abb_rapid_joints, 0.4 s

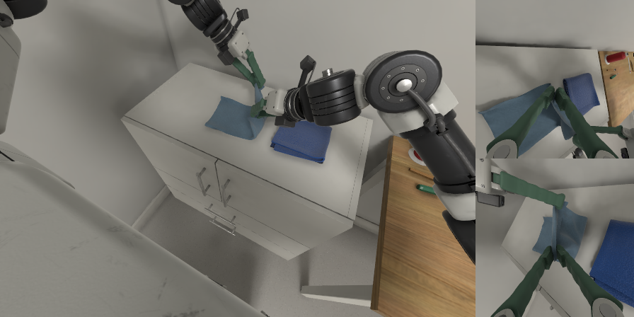R joints 100 2 -57 93 -69 -37 -57, 613 180 906, 35 66 -67, 56 -72 -42, 3. L joints -40 135 72 89 -45 20 -53, 729 230 915, 29 -53 -80, -34 -83 44, 3. Torso joints 299. Camera 221 34 1277, 50 26 -83, 47 -88 0
T_ROB_R: MoveAbsJ [99.7,2.4,-56.8,93.4,-68.6,-36.8,-57.1], vmax, fine, tool0;
T_ROB_R: g_MoveTo 3.0;
T_ROB_L: MoveAbsJ [-39.6,134.8,71.5,88.8,-44.8,19.6,-52.7], vmax, fine, tool0;
T_ROB_L: g_MoveTo 2.8;
Set_torso [298.8];

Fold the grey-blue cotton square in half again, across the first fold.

T_ROB_R: MoveAbsJ [97.4,-1.4,-60.3,88.2,-60.3,-37.9,-64.5], vmax, fine, tool0;
T_ROB_R: g_MoveTo 5.8;
T_ROB_L: MoveAbsJ [-41.9,133.2,68.5,81.4,-44.8,29.1,-59.8], vmax, fine, tool0;
T_ROB_L: g_MoveTo 2.3;
Set_torso [296.7];
